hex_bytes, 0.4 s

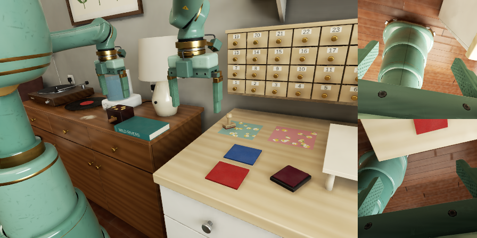R 26 170 510, 1 100 1, 81 0 -58, 110. L -254 186 773, 0 100 0, 81 0 -58, 110. Camera 1212, -3 37 93, 100 9 0

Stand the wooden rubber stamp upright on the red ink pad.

BF47426658088B17E400070B6137FD800800800000
